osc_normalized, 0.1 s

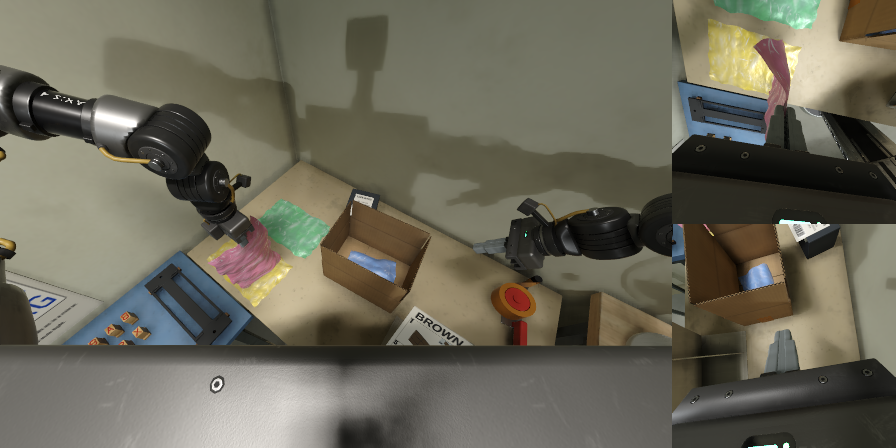R 388 -363 279, 29 50 -82, 87 -50 0, 0. L 400 239 294, 0 1 -100, -59 -81 -1, 3. Base. Head 0 56. Camera 120 2 783, 56 0 -83, 0 -100 0

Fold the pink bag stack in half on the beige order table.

[0.000, 0.000, 0.000, 0.000, 0.000, 0.000, 1.00, -0.065, -0.084, -0.064, 0.000, 0.000, 0.000, 1.00, 0.000, 0.000, 0.000, 0.000, 0.000]
